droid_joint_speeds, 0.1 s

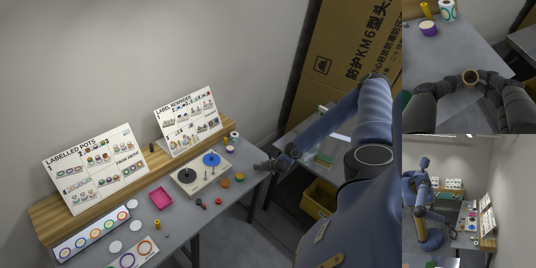R joints 67 93 -123 125 -10 -64 -131, 418 -697 37, 40 -53 -75, -80 -60 0, 26, tips 0 -25 177, 15 24 178, -15 24 178. Torso joints 839. Base. Camera 279 354 1155, 35 -67 -66, -88 -47 0

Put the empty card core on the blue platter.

[0.00, 0.01, 0.00, 0.01, 0.00, 0.00, 0.00, 0.92, 0.000, 0.025, 0.003, 0.000, 0.023, 0.001, 0.000, -0.024, -0.007, 0.000, 0.000, 0.000, 0.00]
